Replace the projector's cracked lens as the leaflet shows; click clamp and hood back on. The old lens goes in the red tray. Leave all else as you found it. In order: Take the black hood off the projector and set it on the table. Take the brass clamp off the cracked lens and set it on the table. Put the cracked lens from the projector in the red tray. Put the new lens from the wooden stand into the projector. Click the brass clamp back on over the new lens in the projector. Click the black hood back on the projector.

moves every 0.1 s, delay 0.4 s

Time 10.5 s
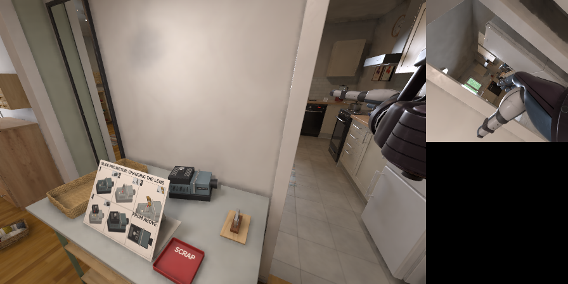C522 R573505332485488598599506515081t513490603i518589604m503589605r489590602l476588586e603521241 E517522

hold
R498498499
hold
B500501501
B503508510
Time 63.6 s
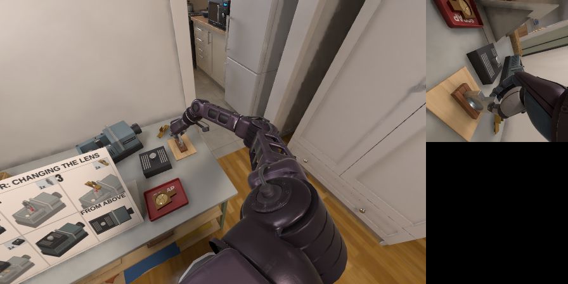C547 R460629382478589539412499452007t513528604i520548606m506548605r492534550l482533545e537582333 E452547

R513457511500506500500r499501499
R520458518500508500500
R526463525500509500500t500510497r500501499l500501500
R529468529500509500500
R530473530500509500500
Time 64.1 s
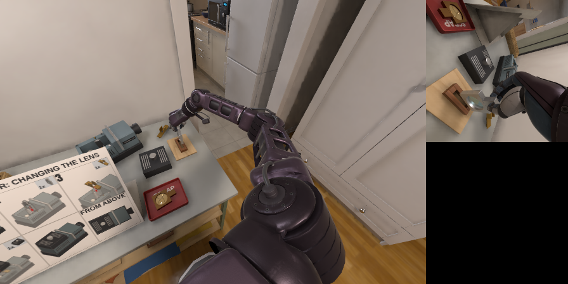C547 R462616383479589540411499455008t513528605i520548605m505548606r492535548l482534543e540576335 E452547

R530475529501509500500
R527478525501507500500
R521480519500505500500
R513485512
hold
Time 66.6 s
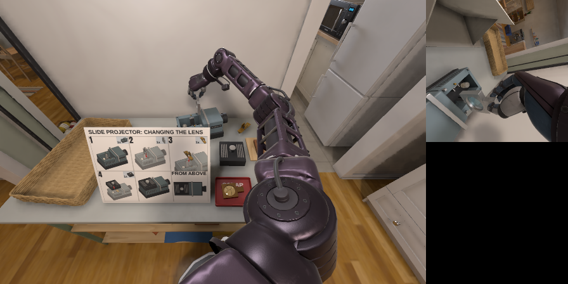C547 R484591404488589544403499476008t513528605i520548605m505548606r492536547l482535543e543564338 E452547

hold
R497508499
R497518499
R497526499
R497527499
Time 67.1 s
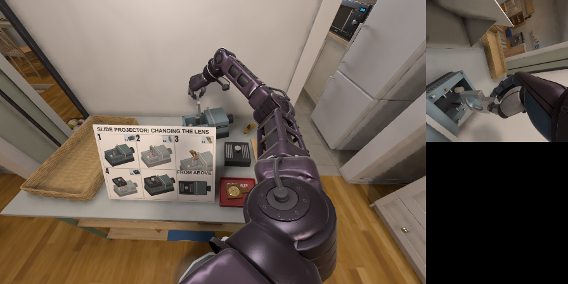C547 R484591405488589544403499476008t513528605i520548605m505548606r492536547l482535543e542564338 E452547

R497523498
R498517498
R500508498
hold
R500499499t499510497
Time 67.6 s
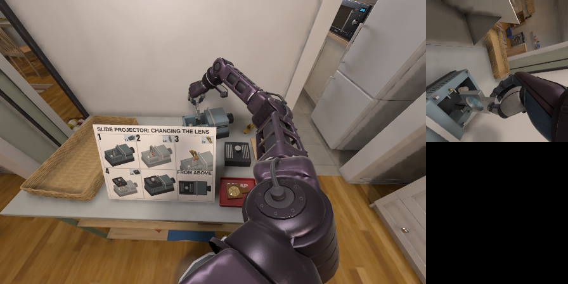C547 R483600405488589543403499476008t513528605i520548605m505548606r492536547l482535543e542568337 E452547

R500499499
hold
hold
R501499499501499500500
R502501499501497499500
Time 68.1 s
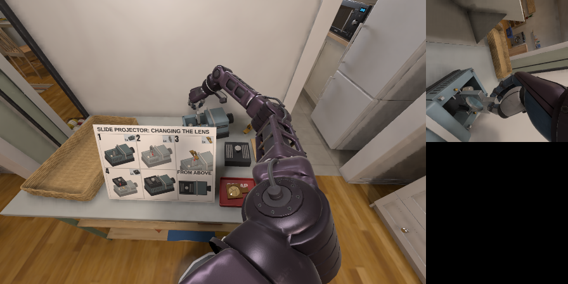C547 R482604405488589544403499476008t513528605i520548605m505548606r492536547l482535543e541570337 E452547

R502502499501496499500
R500504499
R499504499
R500505498
R500505498
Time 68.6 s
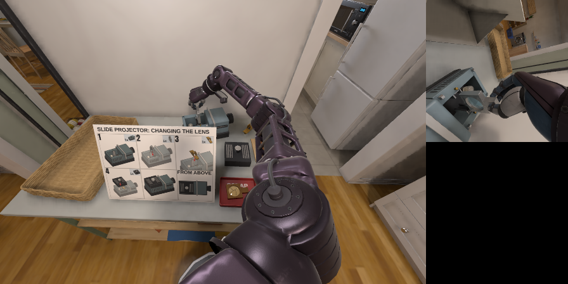C547 R483605405488589544403499474008t512528605i520548605m505548606r492536547l482535543e541570337 E452547

R500506499
R500506499
R500505499
R500505499
R500505498
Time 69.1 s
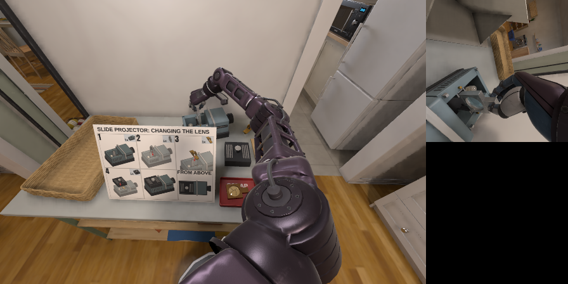C547 R483607405487589544404500472008t512528605i520548605m505548606r492536547l482535543e541571337 E452547

R500505498
R500505499
R500505499
R500505499
R500505499
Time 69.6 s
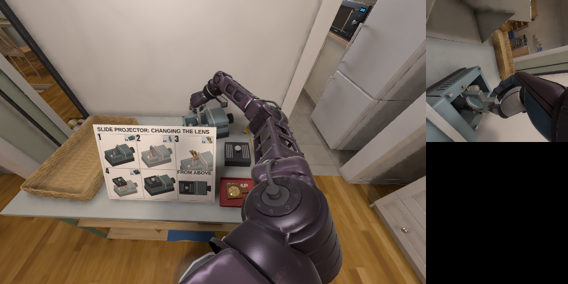C547 R483611405487589544404500472008t512528605i520548605m505548606r492536547l482535543e540572336 E452547

R500505499
R500505498
R500505498
R500506498
R500506499
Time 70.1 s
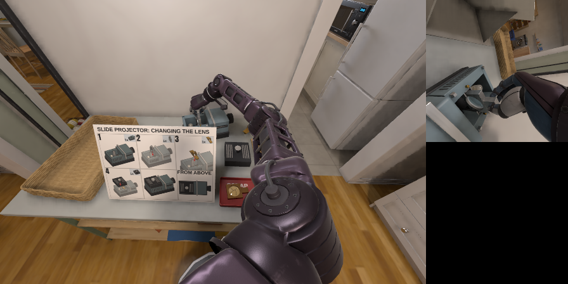C547 R483614405487589544404500472008t512528605i520548605m505548606r492536547l482535543e540573336 E452547

R500505499
R500505499
R500505498
R500504498
R500504499
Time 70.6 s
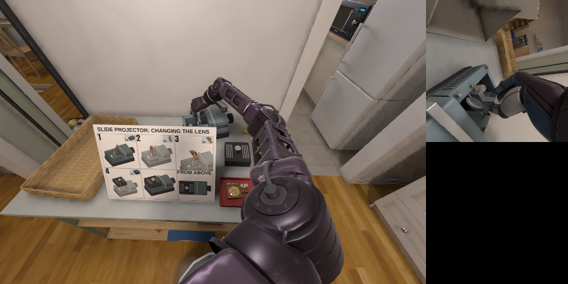C547 R483617405487589544404500472008t512528605i520548605m505548606r492536547l482535543e539575336 E452547

R500505499
R500505499
R500506499
R500505499
R500499499
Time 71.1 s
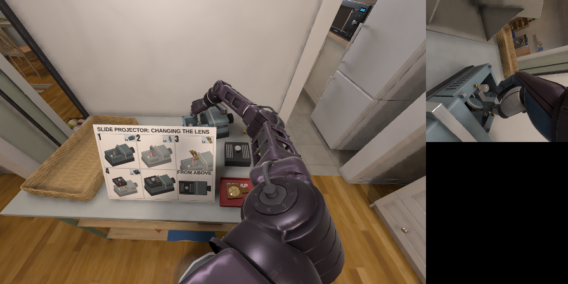C547 R483620405487589544404500472008t513528605i520548605m505548606r492536547l482535543e539576336 E452547

hold
Rt501510498
hold
hold
hold
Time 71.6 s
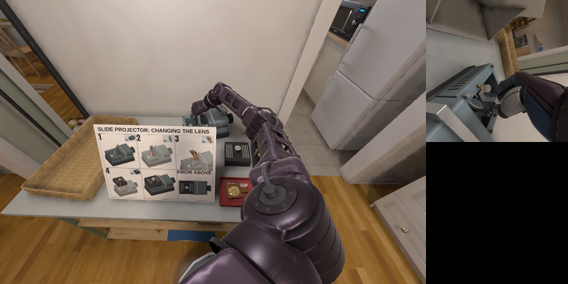C547 R483621406487589544404500472008t512528605i520548605m505548605r492536547l482535543e538577336 E452547

R499499499t500507498i500497499m500497498
Rt500502500i500499500m500499500
R499498499t500499500i500501500m500501500
R500497499t500497500i500503500m500503500
R500492499t500495500i500505500m500506500
R500487499t500483499i500517500m500518500r500498502l500500502
R501479499500501500500i500517500m500518500r500498505l500498504
R506473499501503500500r500499504l501498505
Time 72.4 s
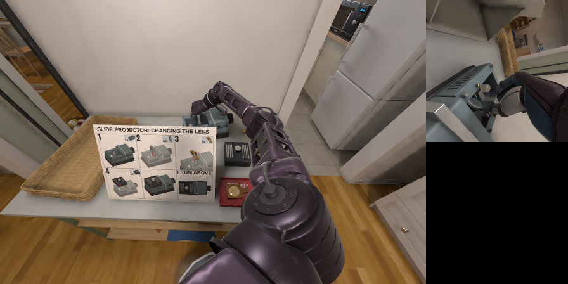C547 R483621405487589544404500472010t513527606i520549606m505549606r492536547l482535543e538576336 E452547

R520470501500508500500t500496499r500500503l500499503
R536472503500513501500r500501503l500500502
R547477505500517501500r500500503
R550484505500519500500l500500501
R549491505500519500500r500500502l500500501
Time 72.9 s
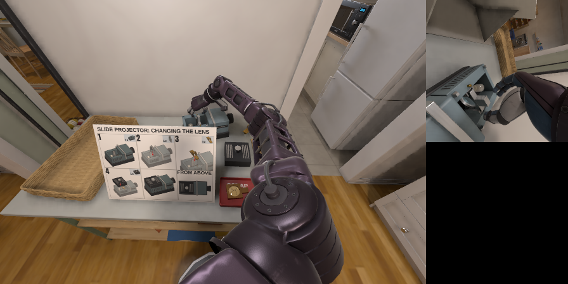C547 R484613405488589544404500473044t513511605i520567606m505568606r492534551l482534546e541573336 E452547

R547496505500520500500r500500502l501499502
R545501505500519500500
R543505505500520500500
R542510506500520500500
R540514505500520500500
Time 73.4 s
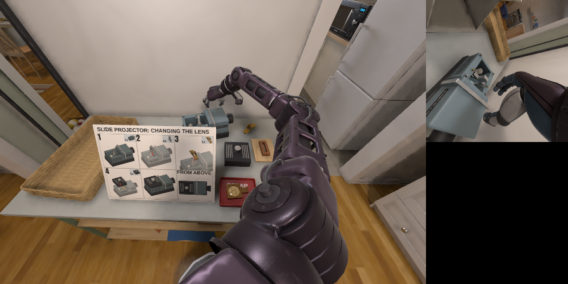C547 R506604408500589546400500501046t513510604i520568606m505569606r492534554l482534549e558565331 E452547

R540519506500520500500
R539524505500520500500
R537530506500519500500
R536534505500519500500
R532538504500518500500
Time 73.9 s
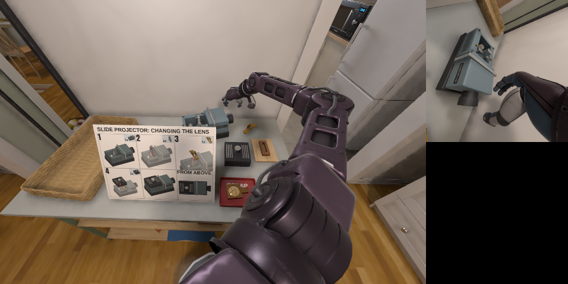C547 R528607411515589543406499535046t513510604i520568606m505569606r492534556l482533550e569555326 E452547

R527539503500516500500
R520535502500512499500
R513527501500508499500
R506515500
R502505499501502500500
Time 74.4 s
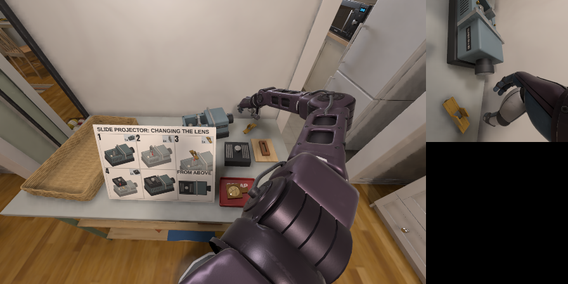C547 R547622413527589536422498563046t513510604i520568606m505569606r492534556l482533550e570556326 E452547

hold
hold
hold
R498499499
hold
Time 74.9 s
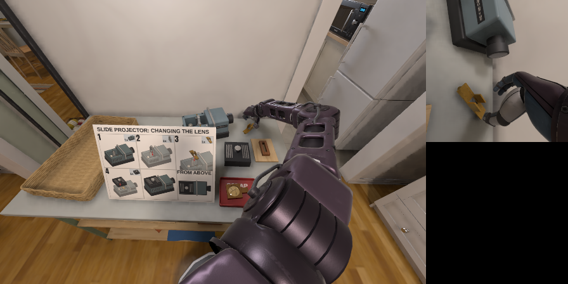C547 R553634414532589532431499572046t513510604i520568606m505569606r492534556l482533550e568564326 E452547

R499503499
R499511499499499499500
R499518499
R499520499
R499518499
R499515498
R499510498
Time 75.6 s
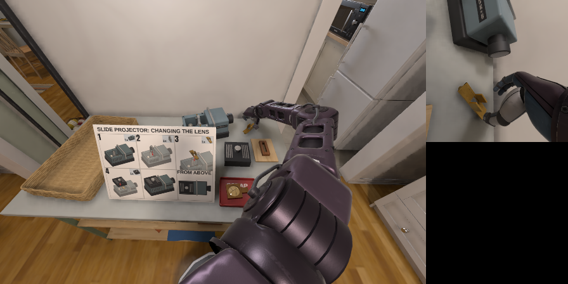C547 R554636414532589532431499572046t513510604i520568606m505569606r492534556l482533550e567566326 E452547

hold
R499500499
hold
hold
hold
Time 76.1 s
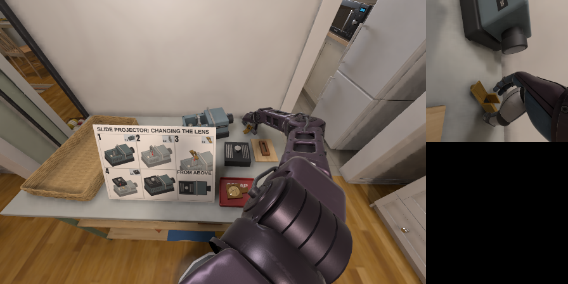C547 R553644414532589532431500572046t513510604i520568606m505569606r492534556l482533550e563574326 E452547

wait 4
Rt500506501i500495500m500495500
hold
Ri500495500m500494500
Rt499505500i500494500m501494500
Rt499504500i500494500m501494500
Rt500505500i500494500m500494500
Rt500505500i500494500m500494500
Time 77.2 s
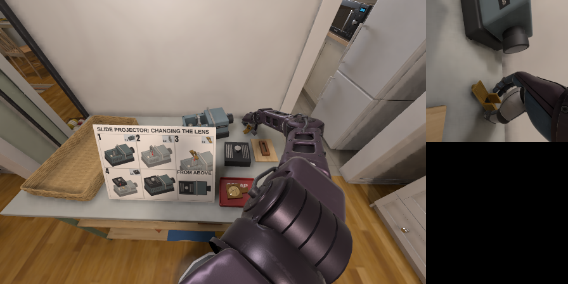C547 R553645414532589532431500572037t513515605i520564606m505565606r492534556l482533550e563574326 E452547

R498498499t500506500i500494500m500494500
Rt500501500i500494500m500494500
Rt500506498i500498499m500498498
R499499498t501511497i499497499m500497498r500500498l500500498
Rt501517495i499496498m499496497
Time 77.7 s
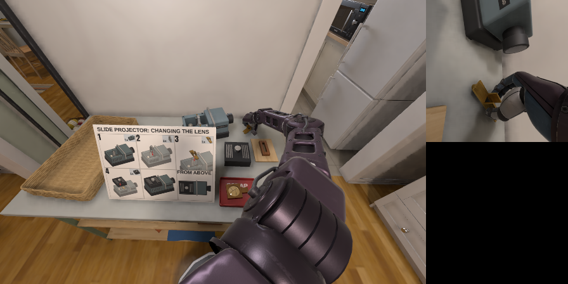C547 R553645414532589532431500572024t513520605i520556606m505556606r492534556l482533550e563574326 E452547

Rt501514497i499494498m499494498r500500497
Ri499493498m499493498l501500498
Ri499492498r500500498
Rr500500498l501500498
hold
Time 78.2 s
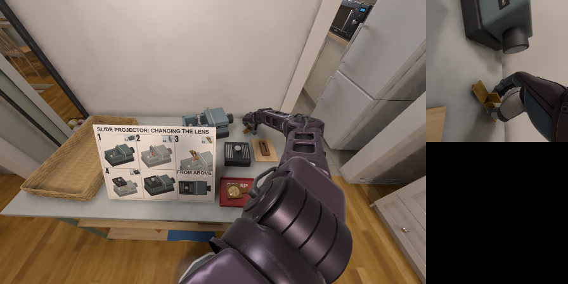C547 R553644414532589532431500572022t513521604i520556606m505556605r492534554l482533549e563574326 E452547

R499498498i499493498r500500498l500500498
R499492498500499500500
R499483498500497500500r499500498l500500498
R497473498501495501500
R494465498501492502500r500501498l500501499
R488455497501488503500
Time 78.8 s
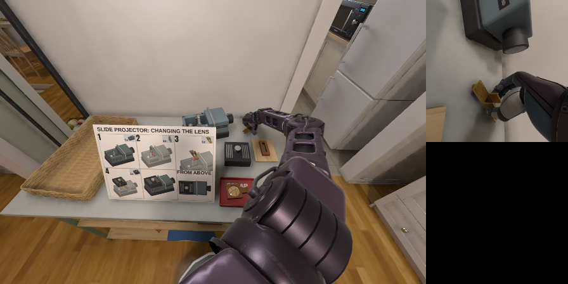C547 R553644414532589532431500572022t513521605i520555605m505555606r492534551l483533546e563574326 E452547

R482448495500484503500
R473448493500482503500
R466454492501481504500r499501499l500501499
R460462492501480504500
R456469492501479504500
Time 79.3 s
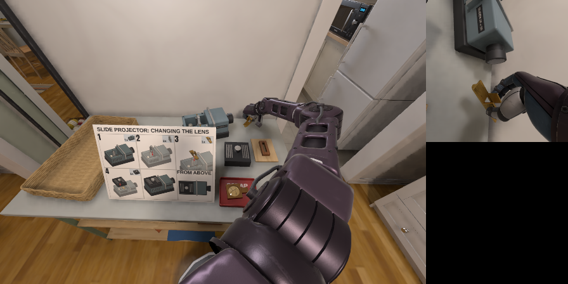C547 R550628414525589537422497562021t513521605i520555605m505555606r492535548l482534544e568564325 E452547

R454476493501480504500
R454481493501480504500e488523508
R452486492501480504500
R448489491501480504500
R446495491501480504500
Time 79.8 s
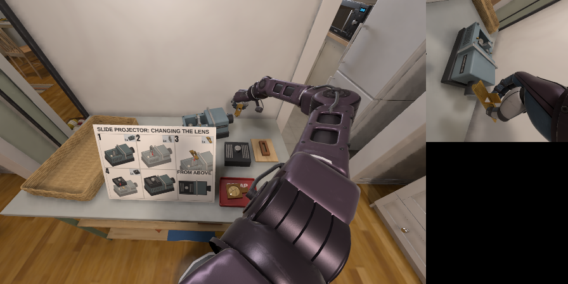C547 R532609411507590544406491532021t513521605i520555605m505555606r491536547l482535543e570553325 E452547

R444498492501480504500
R445504492501482504500
R447508491501484503500
R457513492501488503500
R470516493500492502500
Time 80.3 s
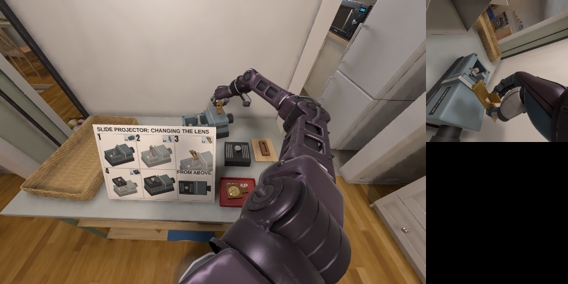C547 R506604408486589544401485499021t513521605i520555605m505555606r491536547l482535543e561565330 E452547

R484517496500496501500
R494514498
R499509499
hold
Rt500514496r500501499
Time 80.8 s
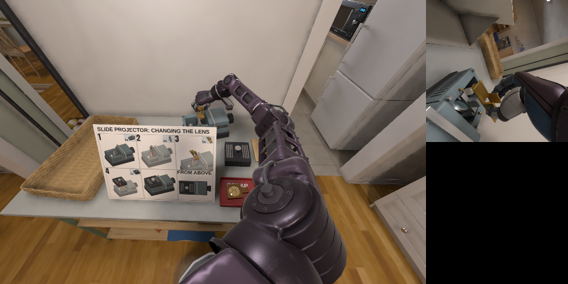C547 R485610405472588540405480477021t513521605i520555605m505555606r491536547l482535543e545574335 E452547

hold
hold
hold
hold
R501499498
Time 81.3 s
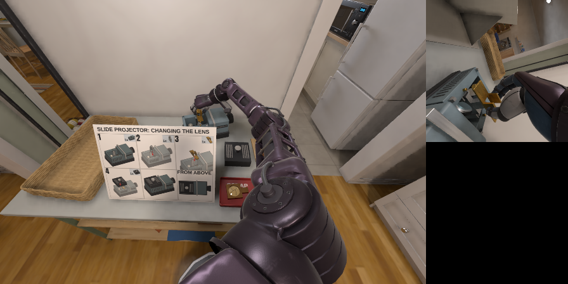C547 R484613405472587540405480477021t512521605i520555605m505555606r491536547l482535543e542576335 E452547

hold
hold
hold
R500499499500499500500
R500500499499499503500
R500502500499499505500
